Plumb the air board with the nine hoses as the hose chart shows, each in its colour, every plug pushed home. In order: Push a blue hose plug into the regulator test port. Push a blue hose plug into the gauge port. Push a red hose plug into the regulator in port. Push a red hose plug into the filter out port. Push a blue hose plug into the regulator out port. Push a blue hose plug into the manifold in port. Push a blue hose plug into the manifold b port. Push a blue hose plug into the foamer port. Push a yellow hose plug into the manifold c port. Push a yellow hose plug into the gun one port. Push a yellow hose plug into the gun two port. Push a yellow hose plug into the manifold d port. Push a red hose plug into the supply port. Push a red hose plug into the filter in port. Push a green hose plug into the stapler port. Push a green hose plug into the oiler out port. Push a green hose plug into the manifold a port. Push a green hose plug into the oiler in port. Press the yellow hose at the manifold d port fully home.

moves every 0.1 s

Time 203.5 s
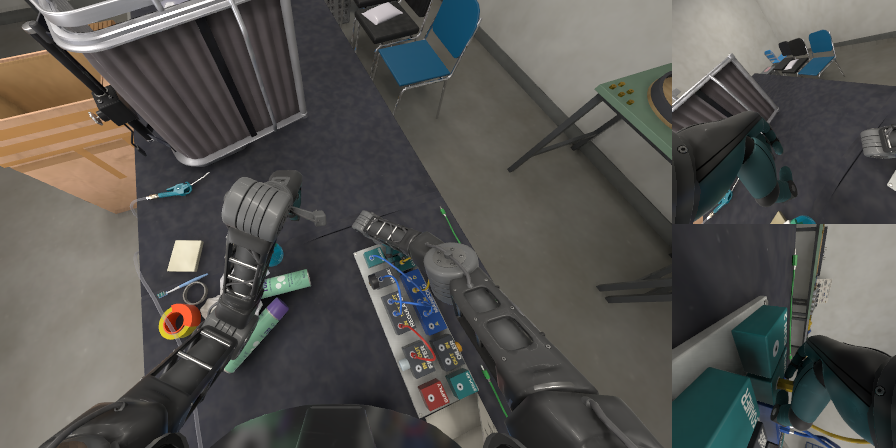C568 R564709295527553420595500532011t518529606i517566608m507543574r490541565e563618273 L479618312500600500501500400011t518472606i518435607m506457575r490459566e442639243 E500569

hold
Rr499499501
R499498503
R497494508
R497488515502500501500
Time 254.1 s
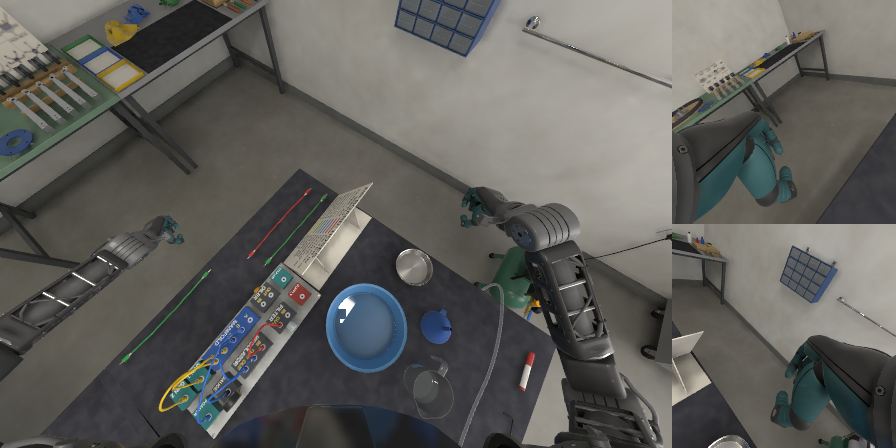C569 R582640310484599504524500597012t517528607i517566607m507544574r490541566e615622204 L359683310513599508553500415011t517471606i517434607m506457574r490460566e355587209 E500569

hold
hold
hold
B500500496
B500500486
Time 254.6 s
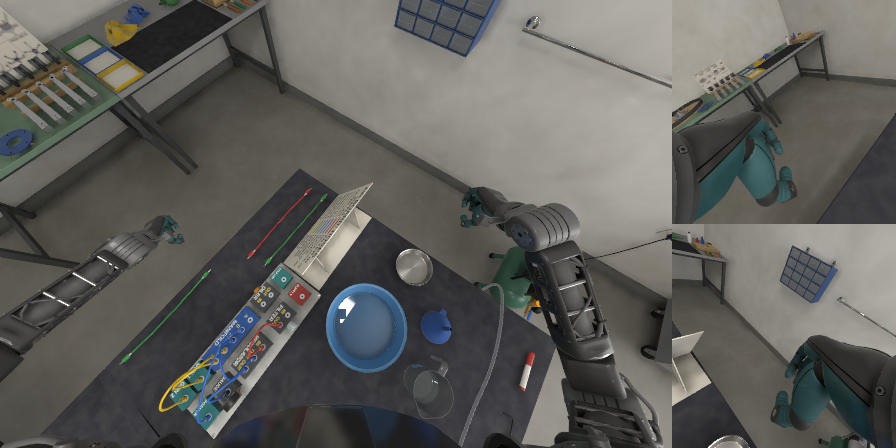C569 R582640310484599504524500597012t517528607i517566607m507544574r490541566e615622203 L359684311513599509553500415011t517471606i517434607m506457574r490460566e355588209 E500569

B500500471
B500500456
B500500443
B500500433
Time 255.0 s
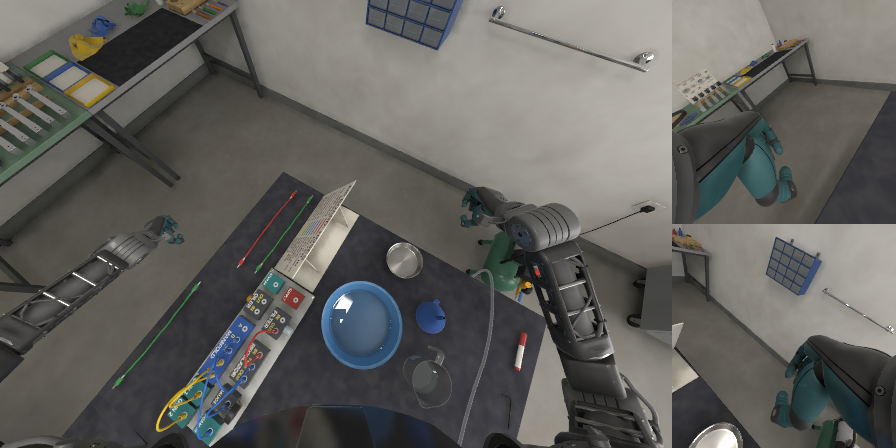C568 R587641319484599505526500597012t517528607i517566607m507544574r490541566e618624212 L364685323513599508552501414011t517471606i517434607m506457574r490460566e359589222 E500569

B500500427
B500500423
B500500424
B500500427
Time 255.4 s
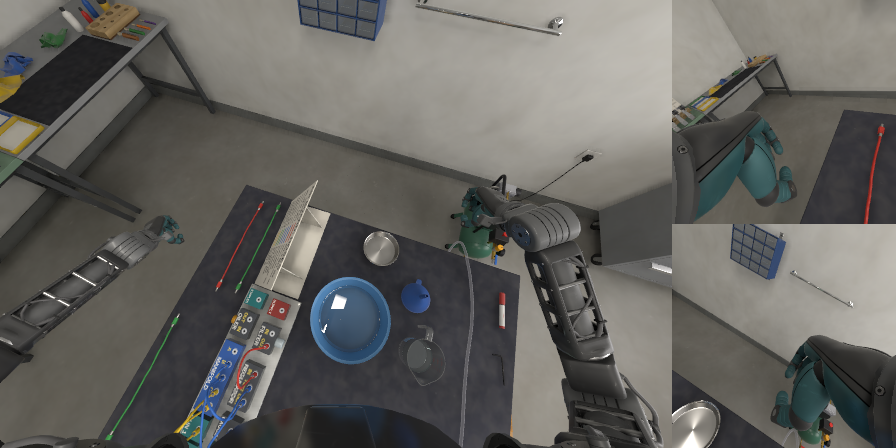C569 R590642311484599505527500596012t517528607i517566607m507544574r490541566e621625204 L368686318513599508551500414011t517471606i517434607m506457574r490460566e361590216 E500569

B500500435
B500500445
B500500458
B500500473
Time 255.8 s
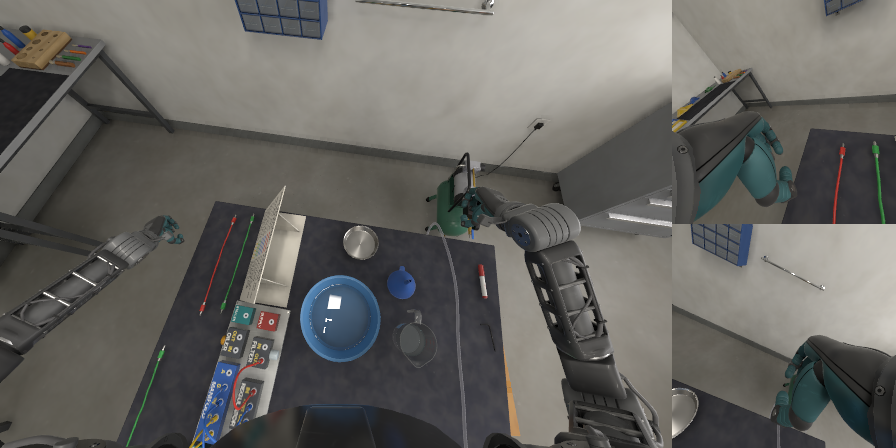C569 R588639312484599505525500597012t517528607i517566607m507544574r490541566e620622205 L366683316513599508552500415011t517471606i517434607m506457574r490460566e360587214 E500569

B500500488
hold
hold
hold
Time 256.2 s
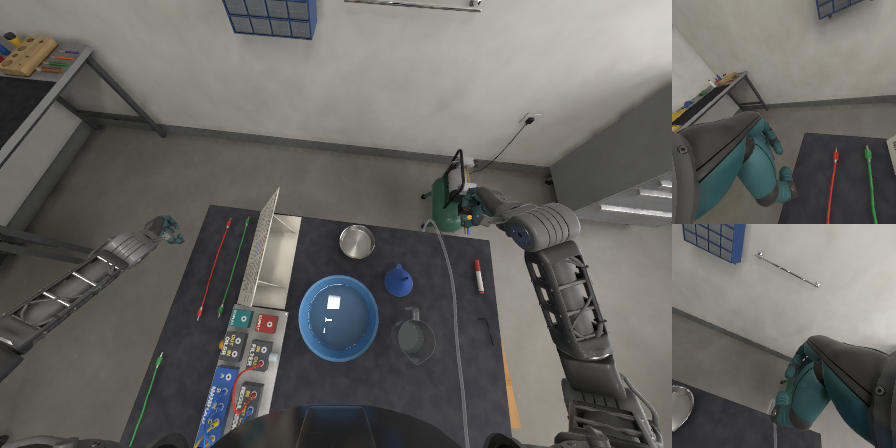C568 R586640316484599504524500597012t517528607i517566607m507544574r490541566e619623209 L364684316513599509553500415011t517471606i517434607m506457574r490460566e360588214 E500569

hold
hold
R500504500e500504500 L500504500e500504500
R500511500e500512500 L500512500e500511500
R500520500e500520500 L500520500e500520500
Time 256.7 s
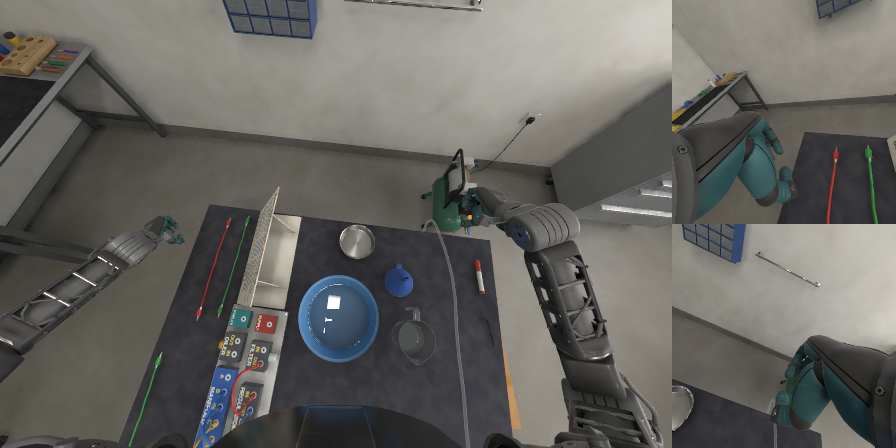C569 R583645313484599504525500597012t517528607i517566607m507544574r490541566e615627206 L360689314513599509553501415011t517471606i517434607m506457574r490460566e356593212 E500569

R500526500e499524499 L500525500e501526500
R500529500e499524498 L500528500e502528500
R500525500e499523498 L501526500e501525500
R500523500e500522499 L501523500e500523500
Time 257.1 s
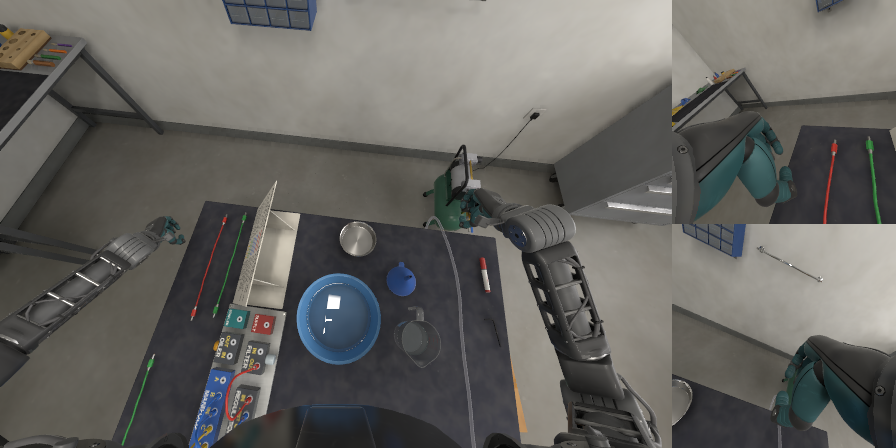C569 R590646312484599504525500597012t517528607i517566607m507544574r490541566e622627205 L367690313513599509553500415011t517471606i517434607m506457574r490460566e363594212 E500569

R500521500e500522500 L500521500e500521500
R500522500e500522500 L500522500e500522500
R500521500e500521500 L500521500e500521500
R500519500e501520501 L500519500e499519500
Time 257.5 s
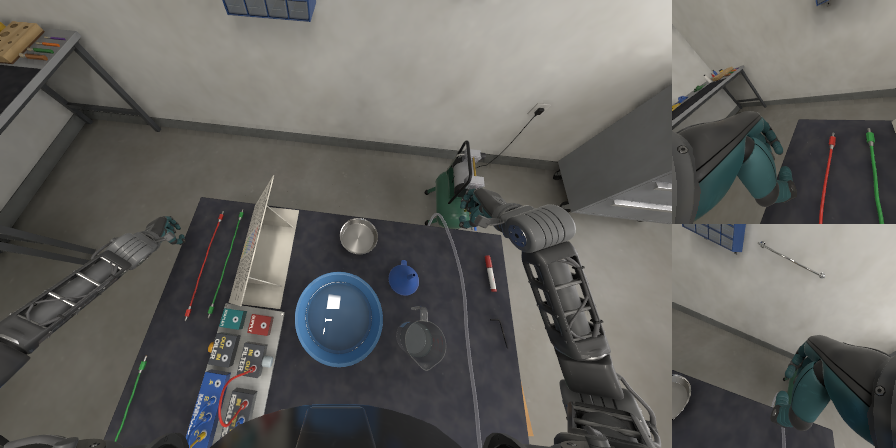C569 R584642311484599504525500597012t517528607i517566607m507544574r490541566e616624204 L361686313513599509553500415011t517471606i517434607m506457574r490460566e357591211 E500569

R500513500e502519502 L500513500e498514500
L500506500
hold
hold
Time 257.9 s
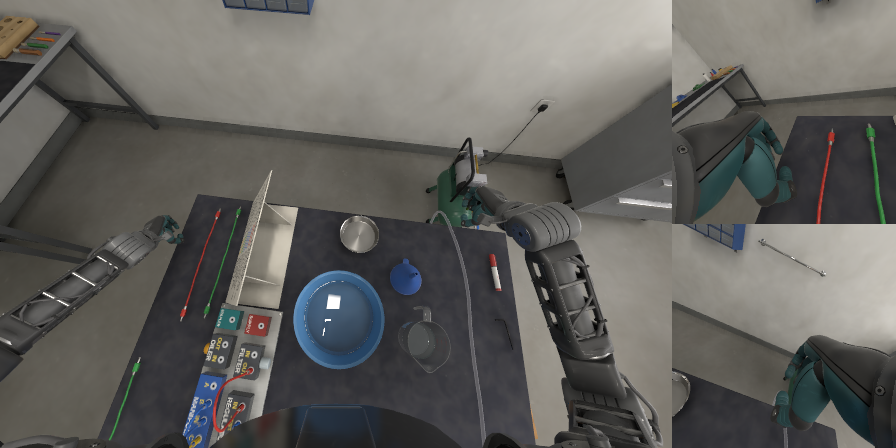C569 R588640311484599504524500597012t517528607i517566607m507544574r490541566e621623205 L365684311513599509553501415011t517471606i517434607m506457574r490460566e361588210 E500569

hold
hold
hold
L500499502501501500500
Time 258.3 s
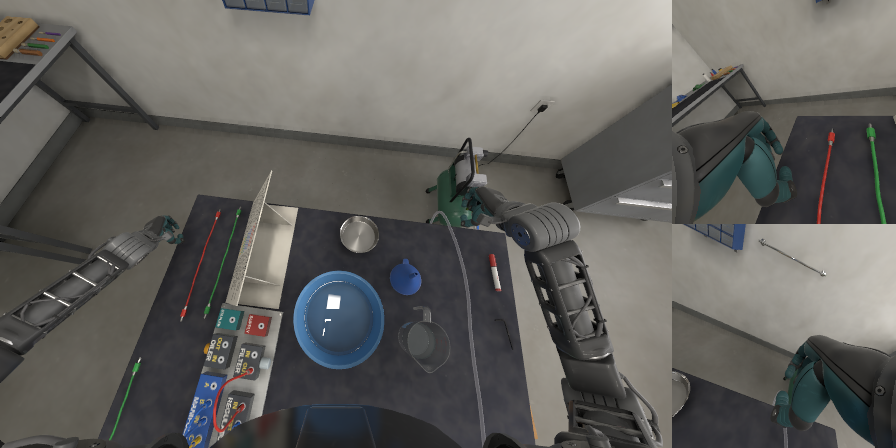C568 R588641315484599505526500597012t517528607i517566607m507544574r490541566e619623208 L365685319513599509552501415011t517471606i517434607m506457574r490460566e360589218 E500569

L500497506503502501500
L500495511505505502500
L501493515508507502500
L502490520510510503500
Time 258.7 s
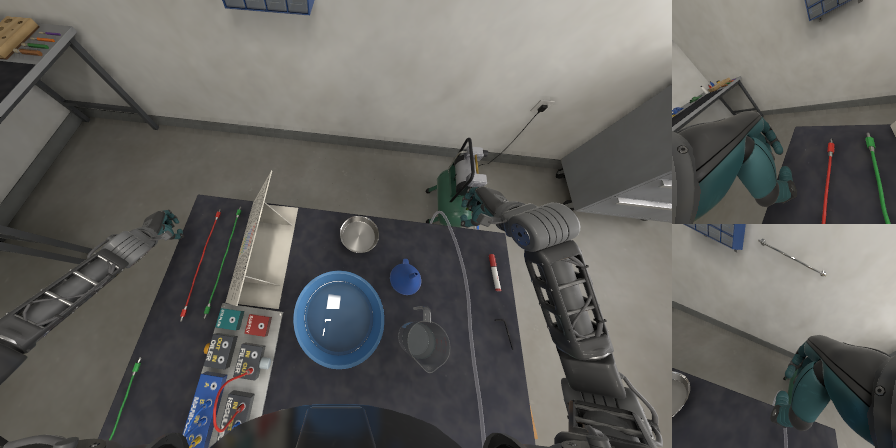C568 R588641315484599505526500597012t517528607i517566607m507544574r490541566e619623208 L365682324512598516545509411011t517471606i517434607m506457574r490460566e360590218 E500569

L503488522512513504500
L504485524514515505500
L507484524515518506500
L510484523516521507500
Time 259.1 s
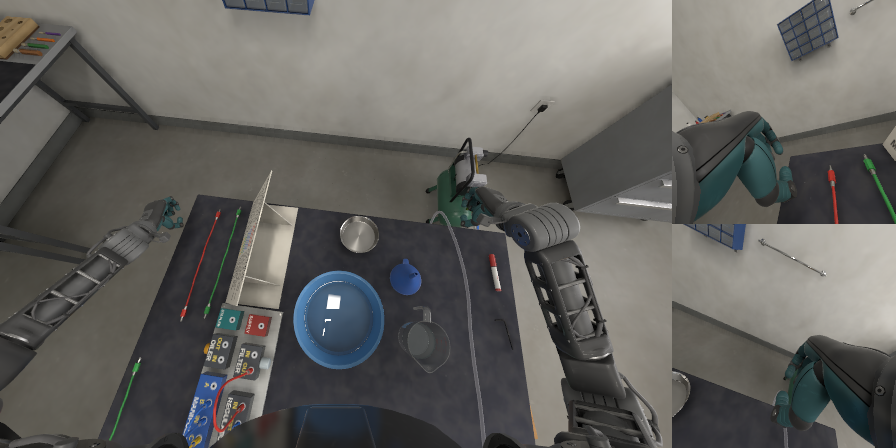C568 R588641315484599504526500597012t517528607i517566607m507544574r490541566e619623208 L368676335510594532522529407011t517471606i517434607m506457574r490460566e361593218 E500569

L514483520516523508500
L517486514514525509500
L519490508512527509500e505512502
L521496502511530510500
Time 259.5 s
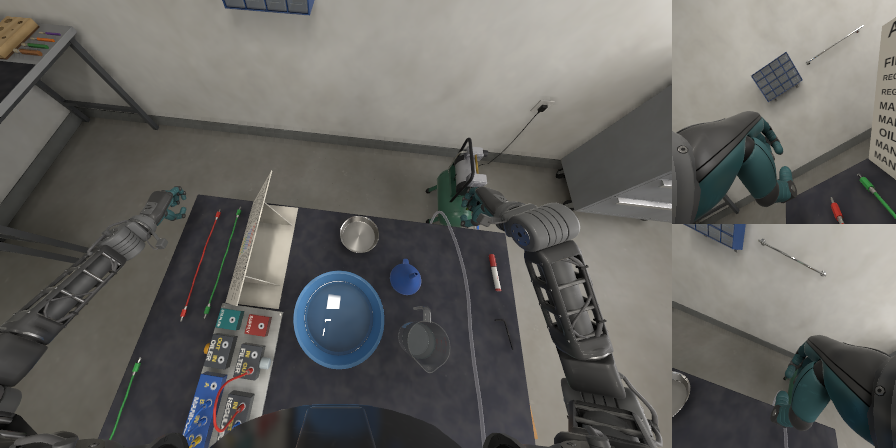C568 R588641316484599505526500597012t517528607i517566607m507544574r490541566e619623208 L375670341513588546485548413011t517471606i517434607m506457574r490460566e363597219 E500569

L522504493508532511500e507516501
L521509486505533512500e507514503
L518516478501532512500e508515501
L514522470498532512500e508515502
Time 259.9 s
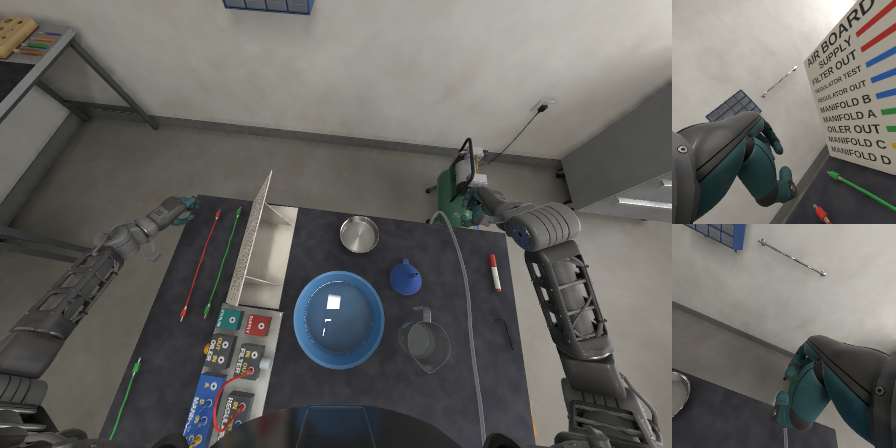C568 R588640316484599505526500597012t517528607i517566607m507544574r490541566e619623209 L383675334519588544441546434011t517471606i517434607m506457574r490460566e366603219 E500569

L510529462494532511500e508514503
L504532456490531511500e508513504
L499533452487530511500e509513502
L494533448485528510500e509513503
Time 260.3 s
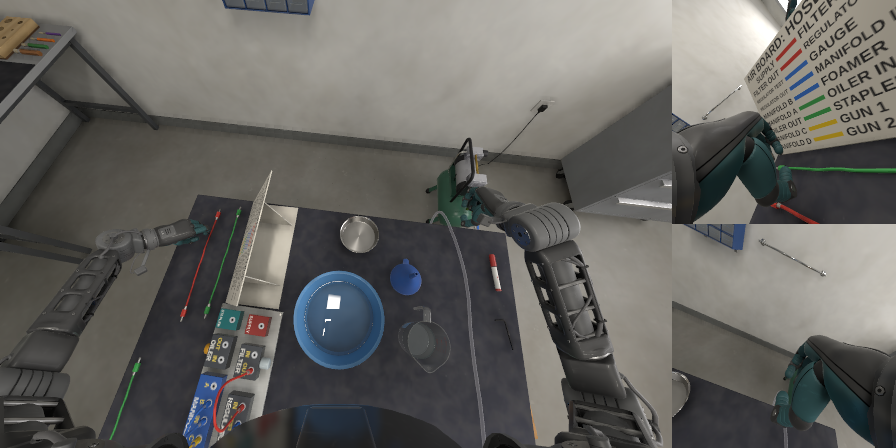C568 R588641315484599505526500597012t517528607i517566607m507544574r490541566e619623208 L384688314519596522412527461011t517471606i517434607m506457574r490460566e369609220 E500569

L489531445482526509500e509512503
L485526444480523509500e508511503
L483522445479521508500e508510503
L483517447479519506500e508509504
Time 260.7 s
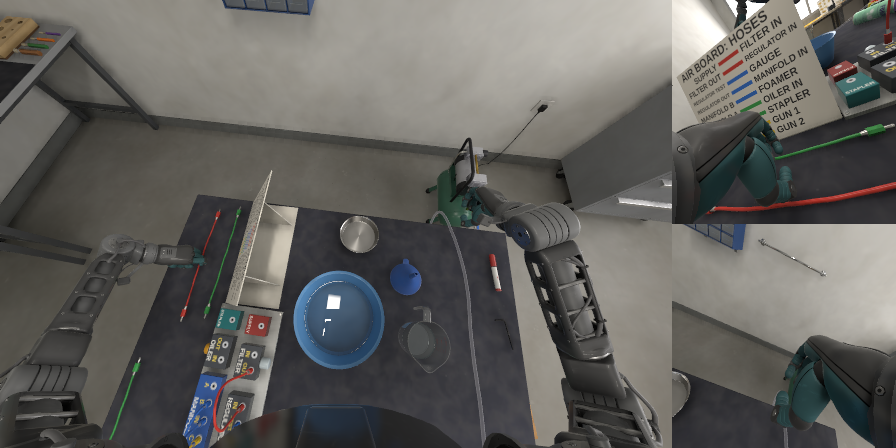C568 R588641315484599504526500597012t517528607i517566607m507544574r490541566e619623209 L377699290510599491401509487011t517471606i517434607m506457574r490460566e373614220 E500569

L482512450480516505500e507509503
L483507454480513505500e506508502
L485504459481511504500e506507502
L487500466483509503500e505506503
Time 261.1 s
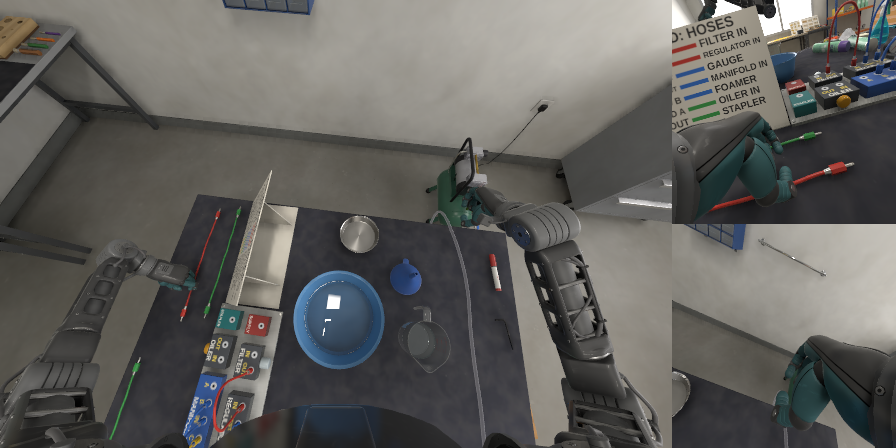C568 R588641315484599504526500597012t517528607i517566607m507544574r490541566e619623209 L370701271501593464400502503011t517471606i517434607m506457574r490460566e375617221 E500569

L489499473486508503500e505504503
L491498479489506502500e504503502
L494498485492504501500e503503502
L497498491495502501500
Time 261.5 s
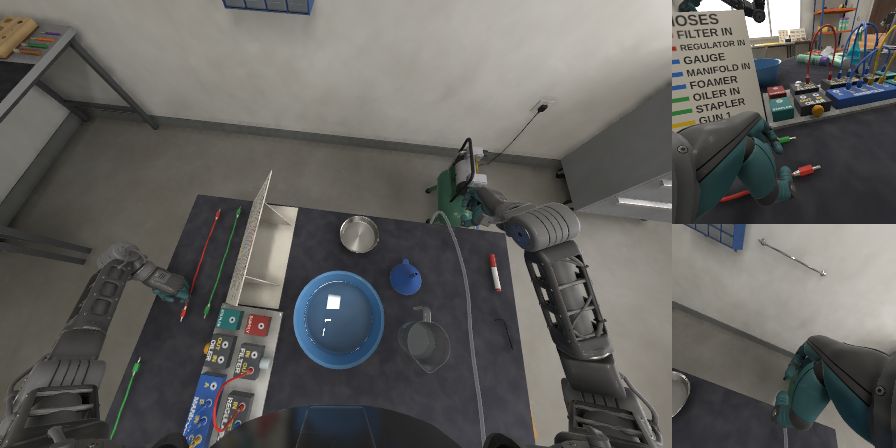C568 R588641315484599504526500597012t517528607i517566607m507544574r490541566e619623208 L367700262495587452401500511011t517471606i517434607m506457574r490460566e377619221 E500569

L499499496
R500500500
L500500500499500500500
hold
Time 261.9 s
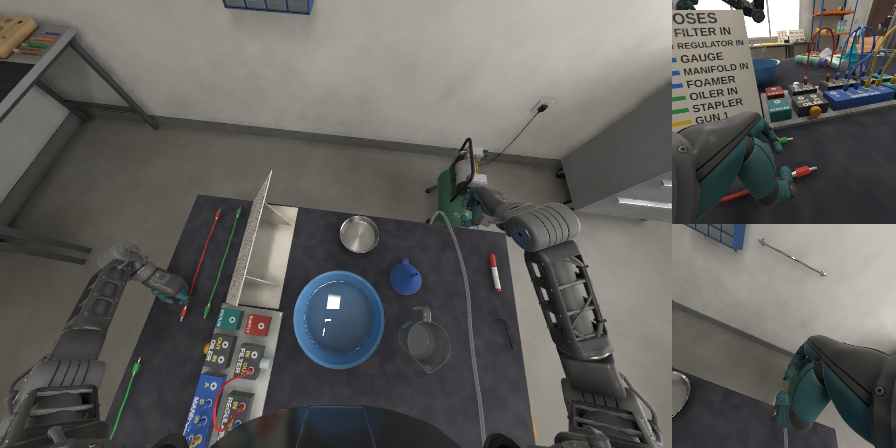C568 R588641315484599505526500597012t517528607i517566607m507544574r490541566e619623208 L367700262494587450401500511011t517471606i517434607m506457574r490460566e377619221 E500569

L500500500
L500504497
L499508494
L500512490500501500500
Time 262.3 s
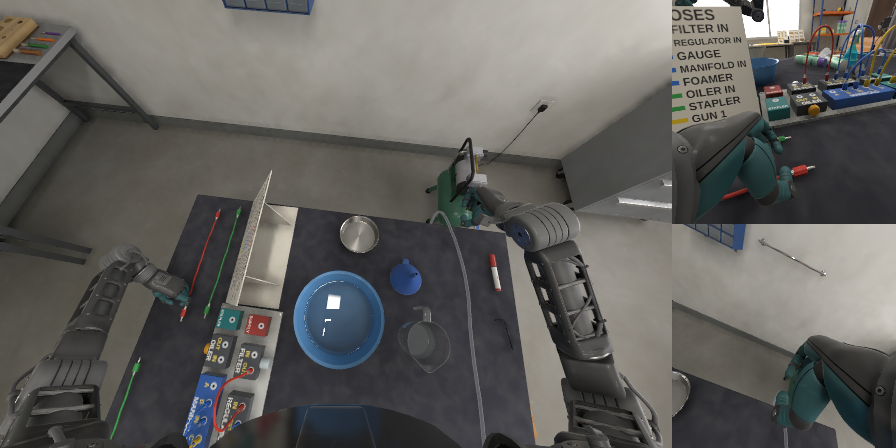C568 R588641315484599505526500597012t517528607i517566607m507544574r490541566e619623208 L366702260494586450401500511011t517471606i517434607m506457574r490460566e377619221 E500569

L501515487
L501517486500501500500
L501519488500501500500
L500518491501501500500
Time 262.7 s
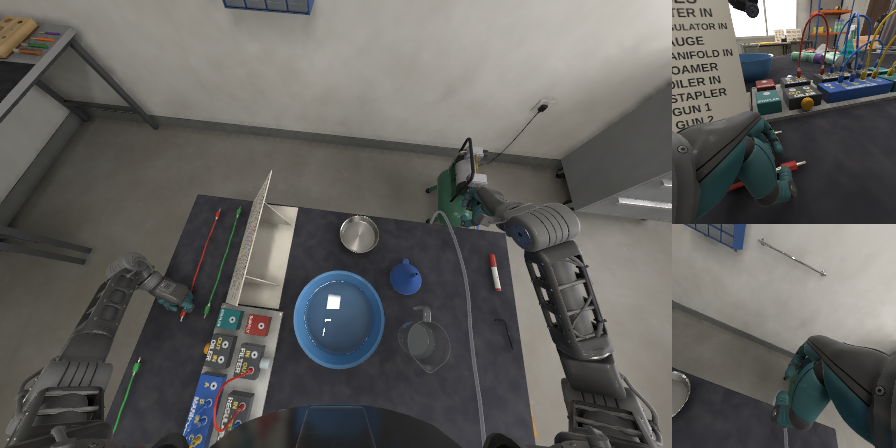C568 R588641315484599504526500597012t517528607i517566607m507544574r490541566e619623209 L367709255494586450401500513011t517471606i517434607m506457574r490460566e378621220 E500569

L499516492
L498512493
L500509496
L501505499
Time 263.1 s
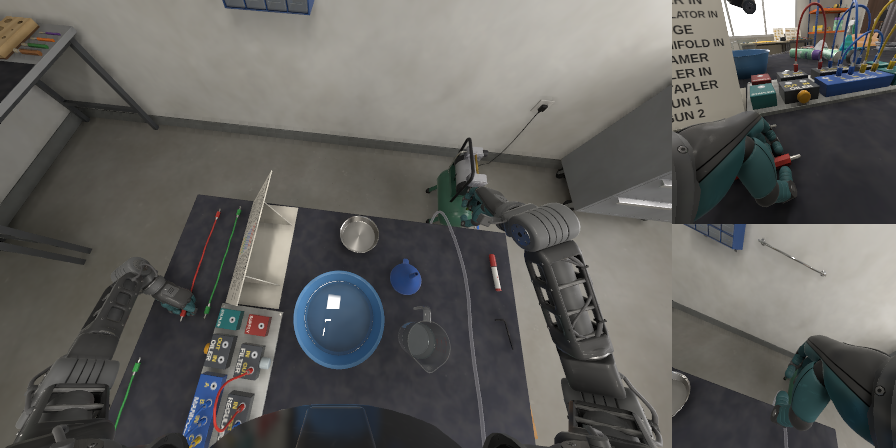C568 R588641315484599505526500597012t517528607i517566607m507544574r490541566e619623208 L366714253494587451401500513011t517471606i517434607m506457573r490460566e380622221 E500569

hold
L500502499
Lm500500502
Lr500500501
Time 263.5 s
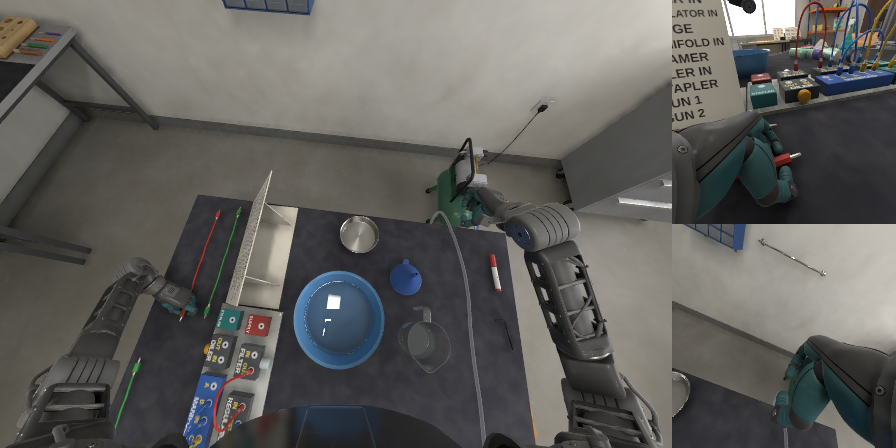C568 R588641315484599505526500597012t517528607i517566607m507544574r490541566e619623208 L366714253494587451401500513011t518471606i517434607m506457573r490460566e380622222 E500569

hold
Lt500497500i500503500
Lt500495500i501504500
L500502499i501504500m500500501
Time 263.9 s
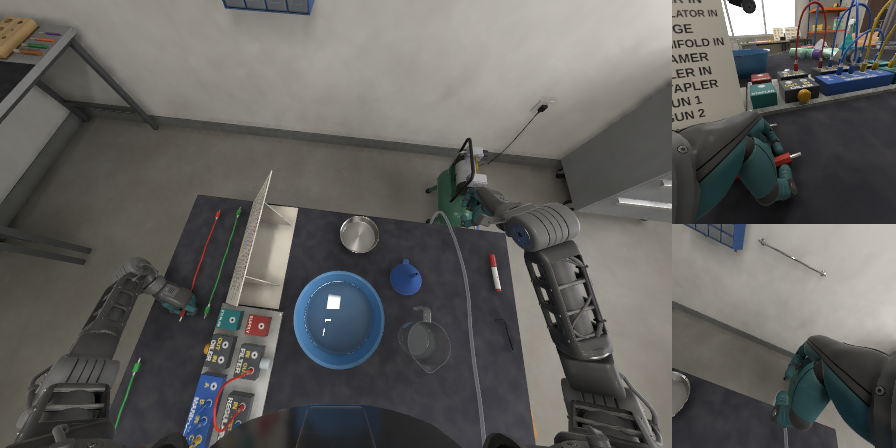C568 R588641315484599505526500597012t517528607i517566607m507544574r490541566e619623208 L366714253494587451401500513006t518468606i518437607m506457573r490460566e380622221 E500569

Li501504500
Lt499503500i500504500
Li500504500
Li500502500
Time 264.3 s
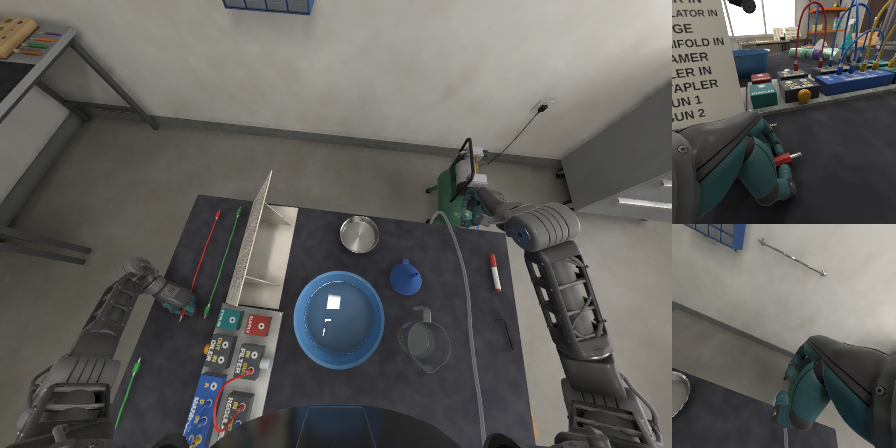C568 R588641315484599505526500597012t517528607i517566607m507544574r490541566e619623208 L366714253494587451401500513005t518469606i518441607m507457573r490460566e380622222 E500569

Lt500495499i500504498r500500499
Lt501487495i502510494m500500498r500500497
Lt502481491i503516490m500500497
Lt502482491m500500497r500500497
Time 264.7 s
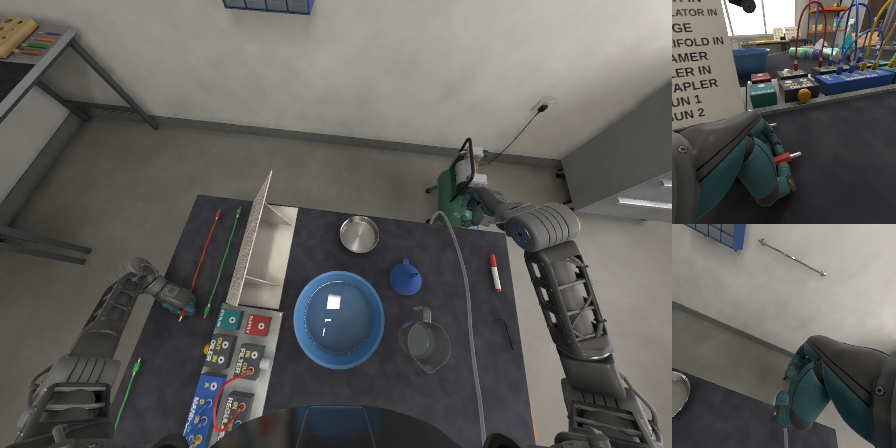C568 R588641315484599505526500597012t517528607i517566607m507544574r490541566e619623208 L366714253493587451401500513001t518466605i519443606m507457570r490460564e380622222 E500569

Li503516491m500500497r500500497
Lm500500497
L500498500m500500497r500500497
L500494500t502483491i503517490m500500497r500500497
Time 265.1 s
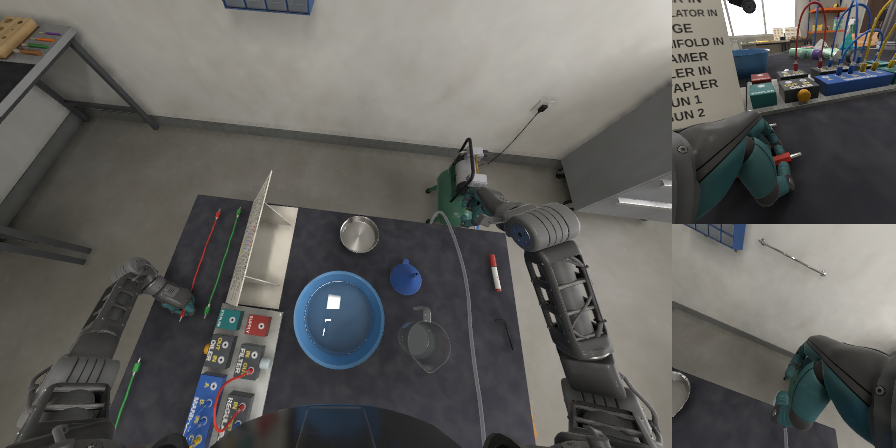C568 R588641315484599505526500597012t517528607i517566607m507544574r490541566e619623208 L366714253493587451401500513000t518465605i519442607m507457567r490460560e380622222 E500569

L499487500t502484491i503516490m500500497
L499482499t501488494i502513493m500500497r500499497
L500480500t501493497i501509496m500500497
L500482501m500499498r500499498
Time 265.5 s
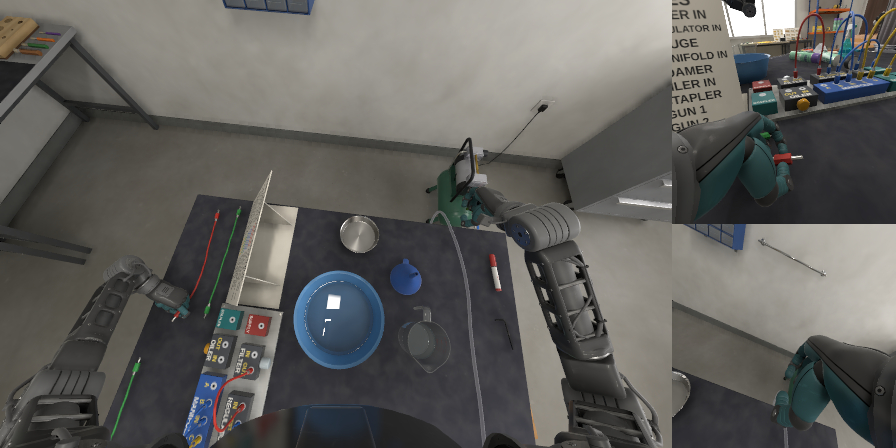C568 R588641315484599504526500597012t517528607i517566607m507544574r490541566e619623208 L366707253493587451401500513001t516465606i521442608m507456563r490459557e377619217 E500569

L500488501r500499499
Lm500499500r500499499e501501498
hold
hold
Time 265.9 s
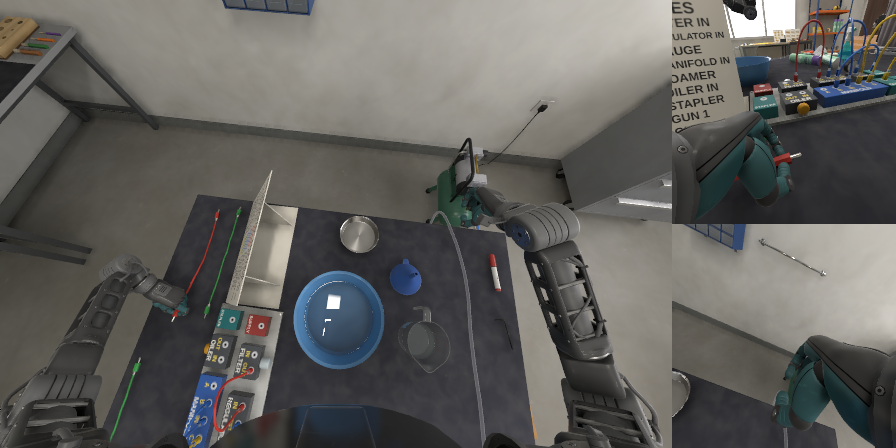C568 R588641315484599505526500597012t517528607i517566607m507544574r490541566e619623208 L366705253494587451401500513002t517466606i518442608m507455563r490458556e376619216 E500569

hold
hold
hold
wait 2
L496496494
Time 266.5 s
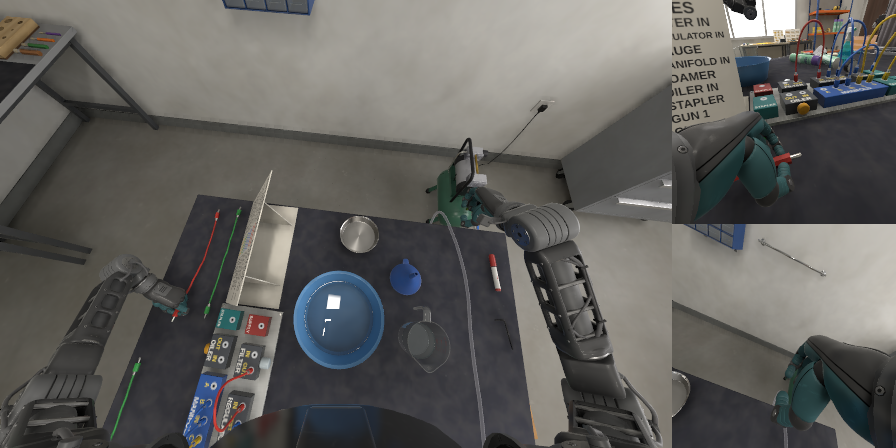C568 R588641315484599504526500597012t517528607i517566607m507544574r490541566e619623208 L366705253494587451401500513002t517466606i518442608m507455563r490458556e376619216 E500569

L492492487502500500500
L486492477508500499500
L482493470514500498500
L479493464519500497500t501491496i502510495r500499500e495484447
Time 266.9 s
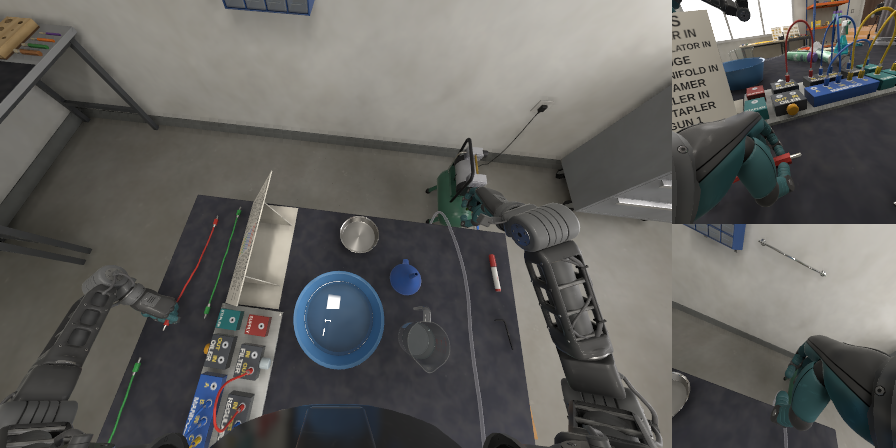C568 R588641315484599505526500597012t517528607i517566607m507544574r490541566e619623208 L361702246495591460401500513002t517466606i518442608m507455563r490458556e372613204 E500569

L477492461522500497500t501492496i502509495e503487442
L476495458525500497500e509489442
L475497458527500497500t501491495i502510494
L476498457528500496500t501492496i501509495
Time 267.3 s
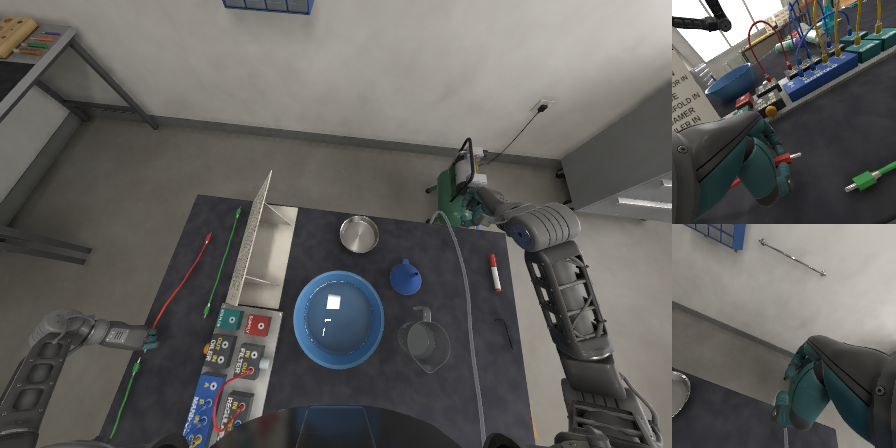C568 R588641315484599505526500597012t517528607i517566607m507544574r490541566e619623208 L353700233499599488401500513002t517466606i519442608m507455563r490457556e374608182 E500569

L478497457529500496500t501491496i501510495
L481497455529500497500t501489495i502512493
L484497454529500498500t502487494i503513492
L489498454529500497500t502485492i503515490
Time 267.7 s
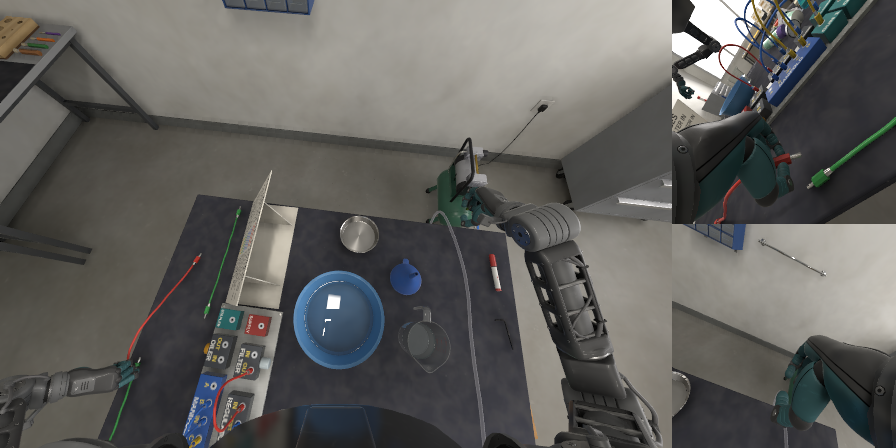C568 R588641315484599505526500597012t517528607i517566607m507544574r490541566e619623208 L343698214505594533401500513001t517466606i518442608m507455563r490457556e382607168 E500569

L494499456530501497500t502487493i503513491
L505497460529503496500t502485492i503515491
L516495466528505496500
L526495478525511496500t502489495i502511494m500499499r500500499
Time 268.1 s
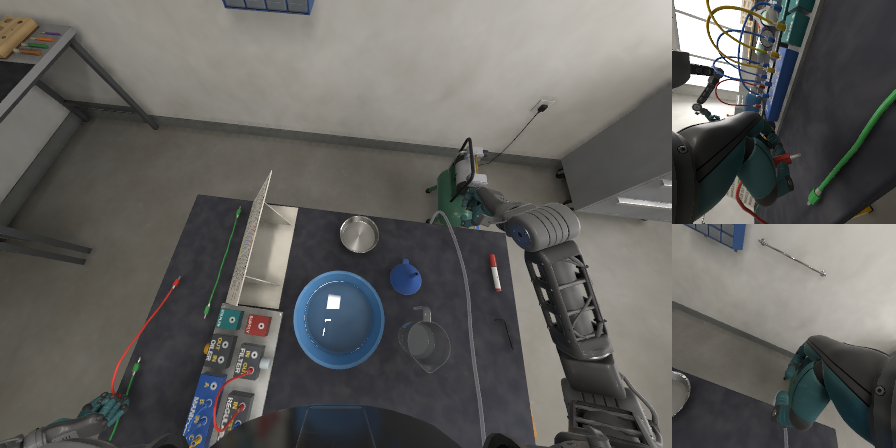C568 R588641315484599505526500597012t517528607i517566607m507544574r490541566e619623208 L344696199512573568401501516001t516465605i519443608m507455563r490457556e387610165 E500569

L534496489522517495500t501493497i501508495
L541495503515522496500t502491497i501510495
L547493513509524497500t502489495i500511493
L552494519504524498500t502491496i501510494
